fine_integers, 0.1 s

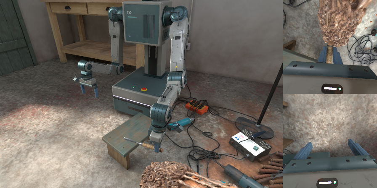R 469 -240 292, 0 0 -100, 0 -100 0, 110. L 682 374 268, 0 -1 -100, 99 11 0, 17. Camera 1215 580 895, -76 -41 -50, -47 88 -1
46934,-23964,29238,31402,-1,47,11000,68180,37355,26804,20961,23301,-128,1710

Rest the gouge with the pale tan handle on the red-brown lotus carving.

46933,-23984,29219,31405,0,63,11000,67816,40440,26893,18116,25426,-229,14
